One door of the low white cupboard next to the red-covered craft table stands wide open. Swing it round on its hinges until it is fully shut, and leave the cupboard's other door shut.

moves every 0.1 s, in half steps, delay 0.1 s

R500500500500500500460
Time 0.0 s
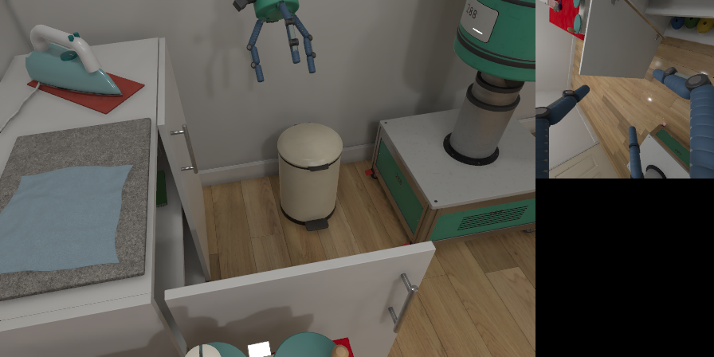C546 R508617451516570430407535514128e576467517

R503500489501500502460
R508502470501498504460
R515502445504496505500
R520506423507494508460
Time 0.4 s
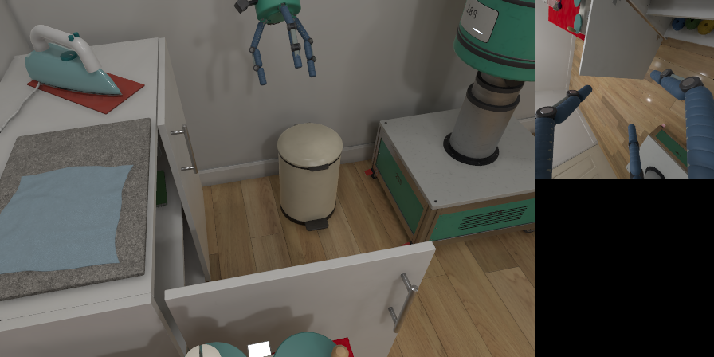C546 R509617448516570430407534513121e577467515

R524506407510494514460
R527506398512492517460
R527504396512490519460
R527506396512490519460
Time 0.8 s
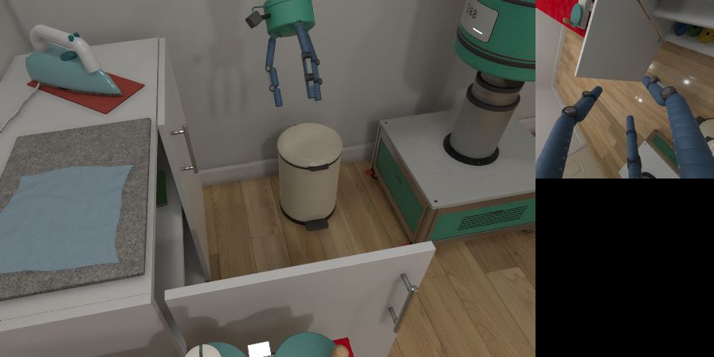C546 R514618426512577437403523509086e582465503

R527506396513490521460
R527506396513488523460
R527506396515488523460
R527506396515488523460
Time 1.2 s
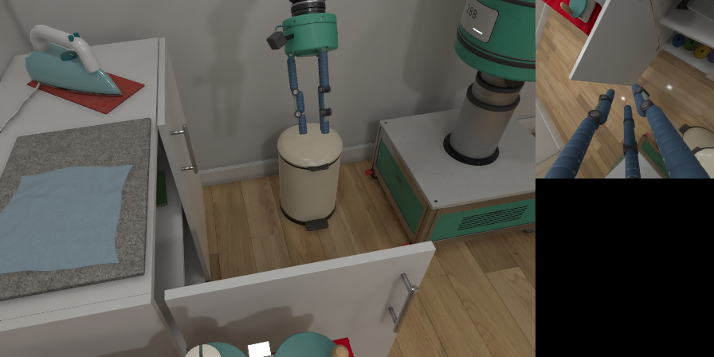C546 R520620404505584446400507502030e590463488

R526506394516488524500
R526506394514488525500
R526504394513488523500
R527506396513488521500
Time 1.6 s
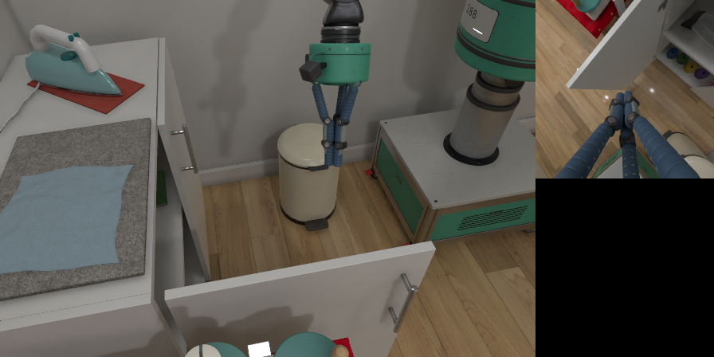C546 R525622382495590456401491493002e597464473

R526504394513488521500
R526506394512490519500
R524506394512490517500
R524512394509492516500
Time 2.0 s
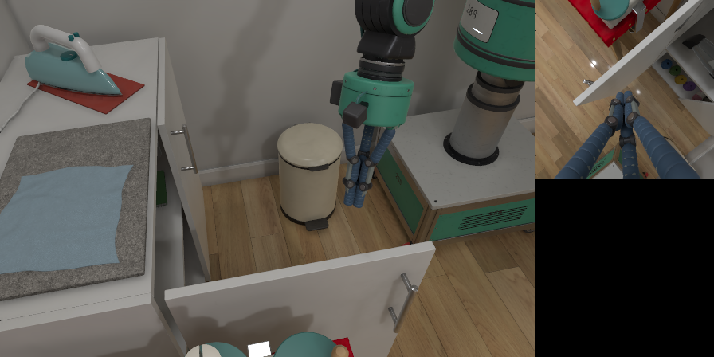C546 R531623359485592465404478483002e604467457

R525522396507494515500
R526534400503496510500
R523552411502498506500
R520570427
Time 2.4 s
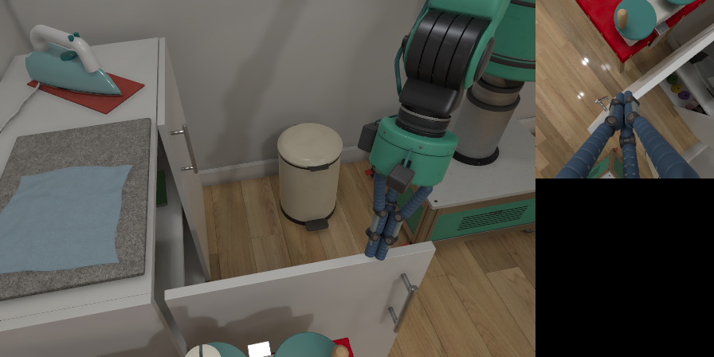C546 R536627340479593469407472478002e609477442

R515578447
R509576468
R504562486
R501546498
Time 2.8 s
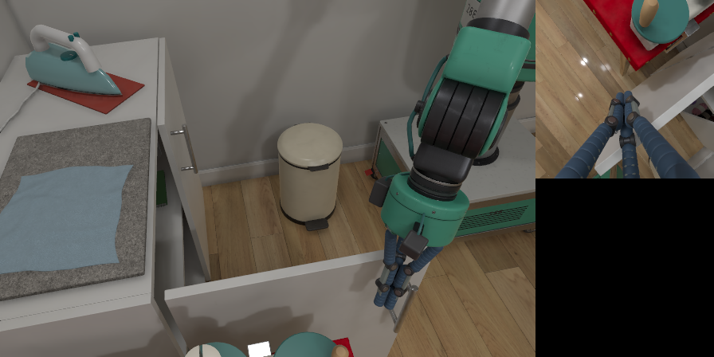C546 R539645327478593469407471477002e609492432

R498524501
hold
R501502502
hold
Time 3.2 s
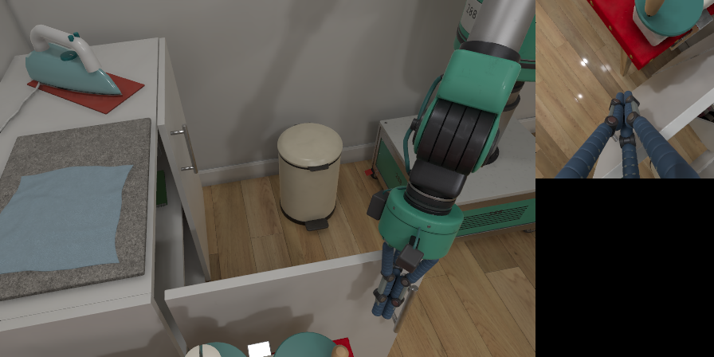C546 R539649326478592469407470478002e608497430

hold
R499500509
R499498523
R498498534
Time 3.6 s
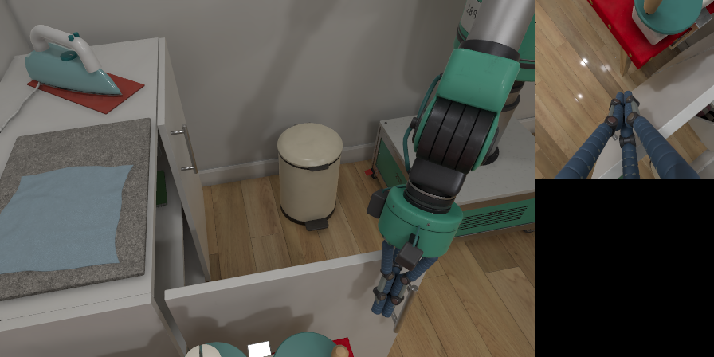C546 R539649328478592469407470478002e608497431

R497498539
R496500543
R493500552502500499500
R487500567502500501500
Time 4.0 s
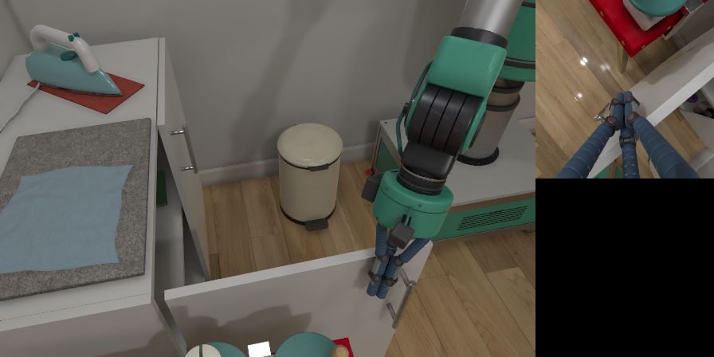C546 R538649336478592469407470478002e607492434

R480500579504500501500
R473502590504500501500
R463500597506502500500
R457500599
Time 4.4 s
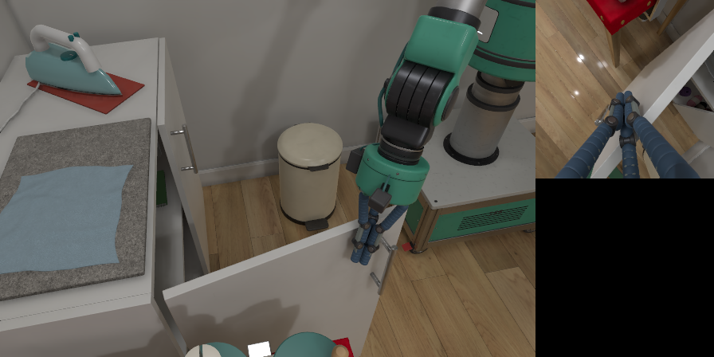C546 R533650354477593471407470477002e604486441

R452500596505500503500
R447500594505500503500
R442500591505502503500
R436498584505502503500
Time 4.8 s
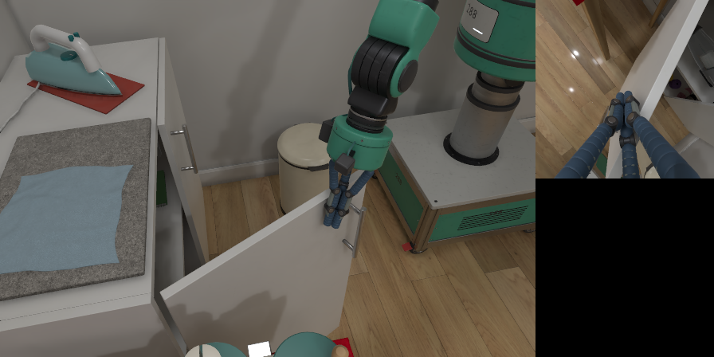C546 R523650374476593473408470477002e597482451

R431500582506502505500
R425500577506502505500
R420500573
R414498566504500505500
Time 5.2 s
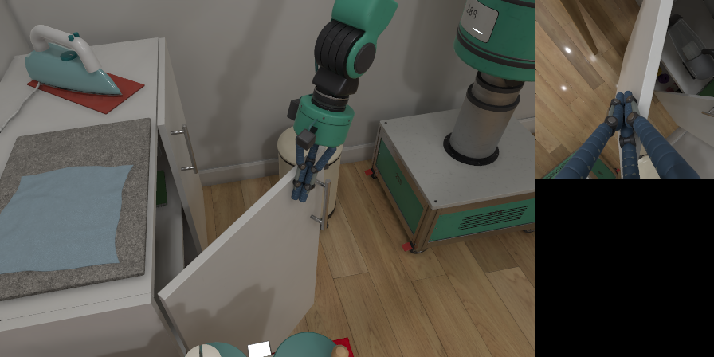C546 R508650391474594476408468477002e590481460

R410498561504500505500
R408498555504502505500
R404500550504502505500
R402500542504502507500
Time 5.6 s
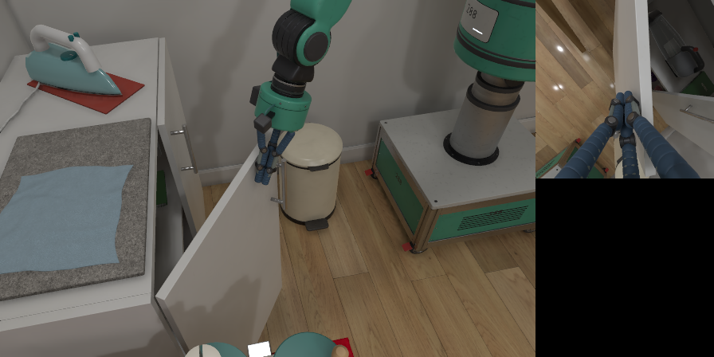C546 R488650403471593478409467476002e581485467

R399498533
R397498527502502506500
R398498523502502506500
R408498513500502508500
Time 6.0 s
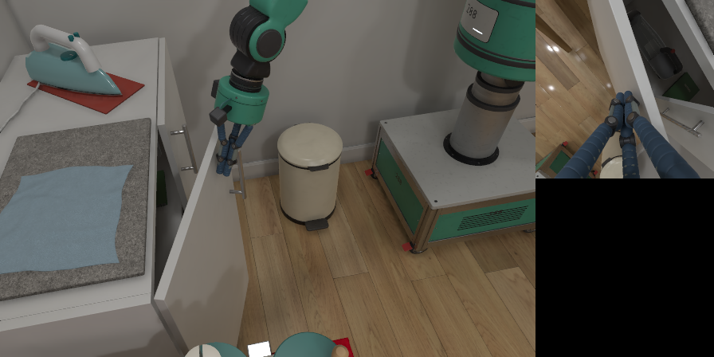C546 R467650410469593480410465476002e571493472

R417498509
R430498505500500506500
R441498499
R458500498
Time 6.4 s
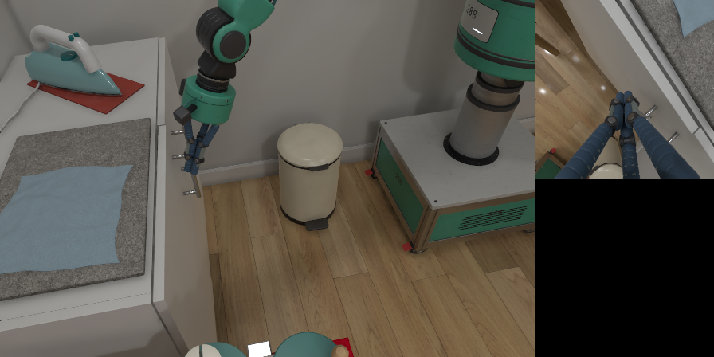C546 R450649412466592481411462476002e565502474

R468498497
R481498500
R492500500501500502500
hold
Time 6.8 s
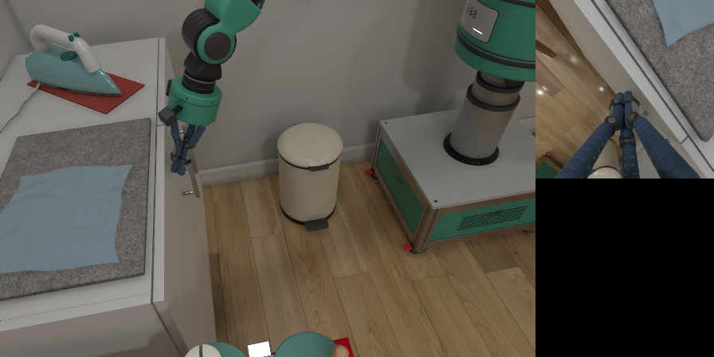C546 R444649412465592481411461476002e562507475

R501498498
hold
hold
R518492503
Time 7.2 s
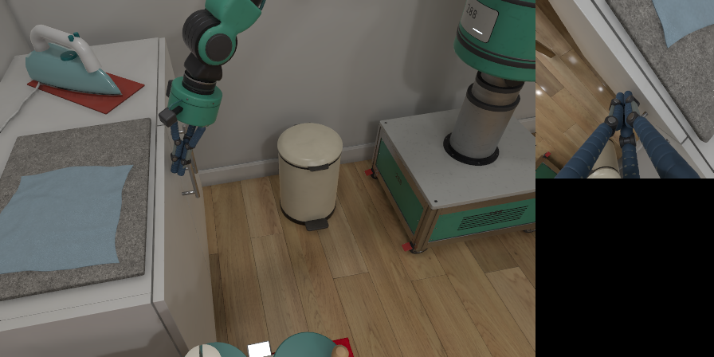C546 R444649411464591481411461476002e562507474

R536480508500500500540
R560462511499500498540
R571448512501500496540
R579434513502500493540
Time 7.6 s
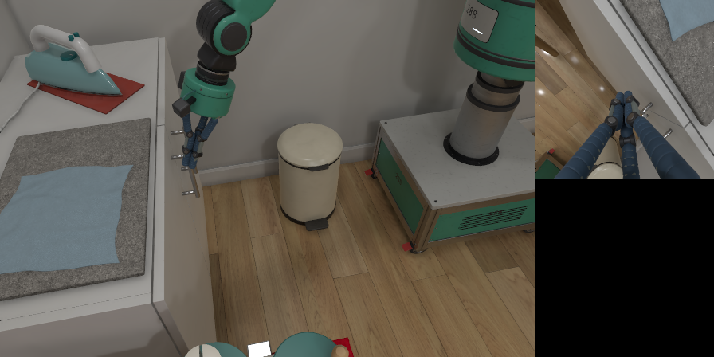C546 R453644413465592481411461477002e566499475

R577424514502498493540
R571424512501498496540
R562428510501500496540
R544444507501500496540
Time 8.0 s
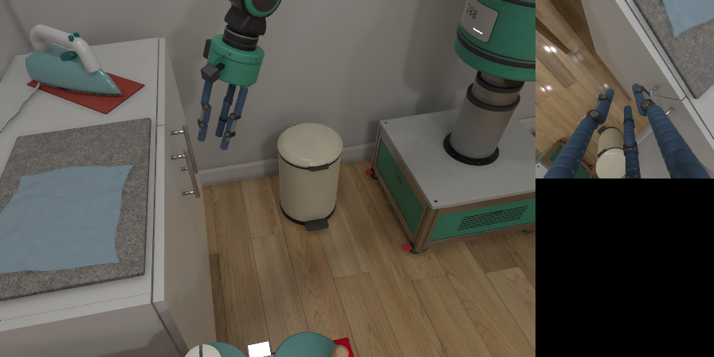C546 R469629416467592480410462476042e576480478

R529460506501500498540
R513482502501500498540
R504492501501500498540
R498498501501500498540
